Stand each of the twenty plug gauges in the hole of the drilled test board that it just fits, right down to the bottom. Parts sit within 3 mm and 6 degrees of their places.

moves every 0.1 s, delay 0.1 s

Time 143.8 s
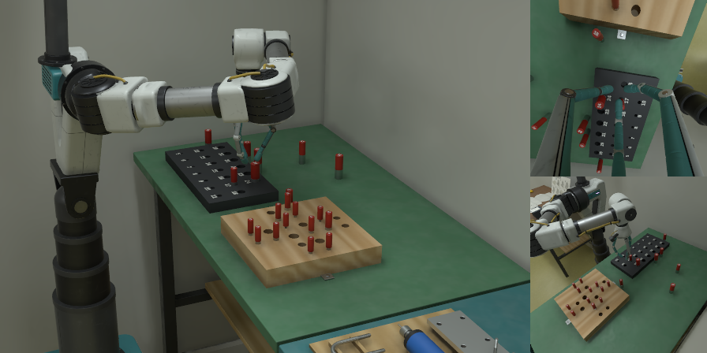C524 R485712761500600499400500498024t500481700i516509699m484510699e501641677

R480515523
R488513513
R495509505
hold
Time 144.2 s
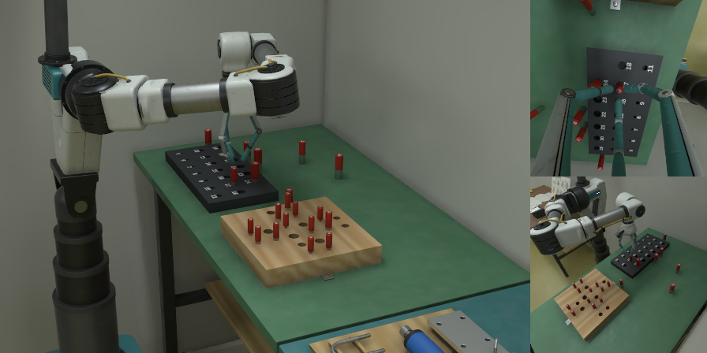C524 R478717769500600500400500502024t500481700i516509699m484510699e502643684

hold
hold
hold
R498503500
R498507500
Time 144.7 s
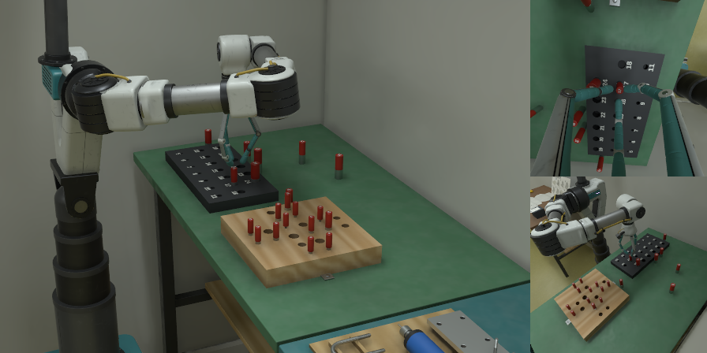C524 R478718769500600500400500502024t500481700i516509699m484510699e502644684

R498515500
R499519500
R499519500
R499514500
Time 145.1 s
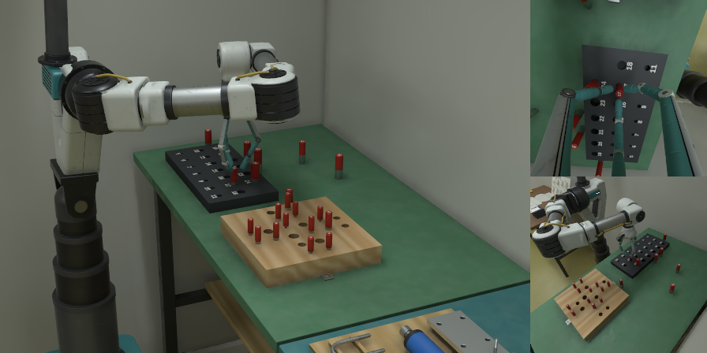C524 R478724768500600500400500502024t500481700i516509699m484510699e503647684

R499507501
hold
hold
hold
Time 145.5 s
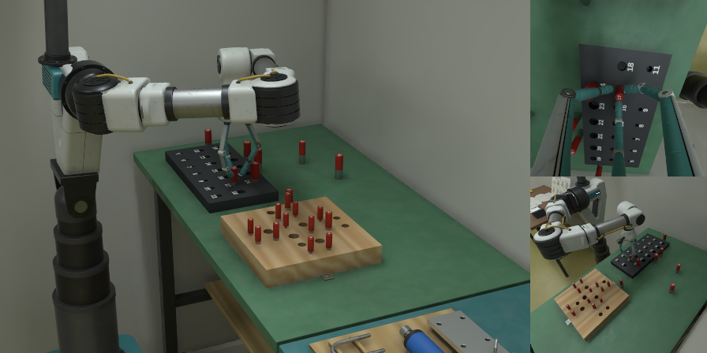C524 R478726769500600500400500502024t500481700i516509699m484510699e503648684

R498500500t500503500i498499500m502498500
Rt500505500i496498500m504497500
Rt500505500
Rt500505500i496498500m504498500
Rt500501500i499500500m501500500
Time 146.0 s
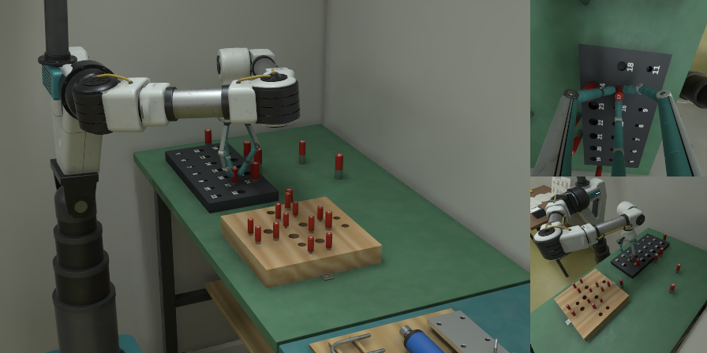C524 R478726768500600500400500502015t500487700i513507699m487507700e503648684

Rt500505498i494497497m507496497
R499494501t500510496i486492494m514492494
R499486501t500515494i481489492m520489491
R499473501
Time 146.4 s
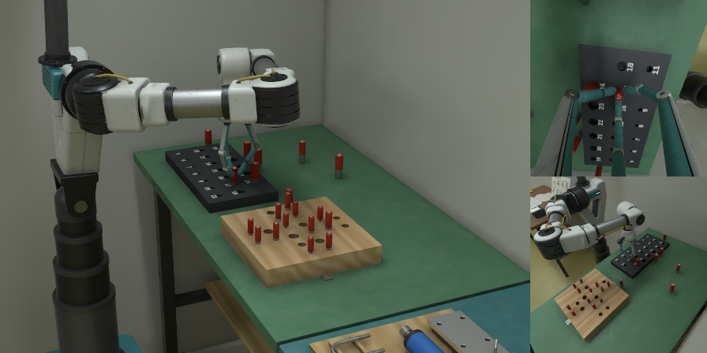C524 R478724768500600500400500502011t500489698i511506698m489506699e503647684

R500463500t500513495e497480495
R506457494
R512458487
R524463476
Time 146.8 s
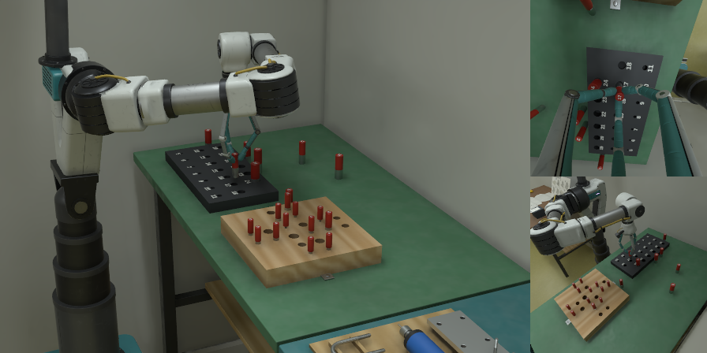C524 R480712767500600500400500502011t500490698i511506698m489506699e501641681

R534471467499500501500
R542480459
R545489456
R547495454
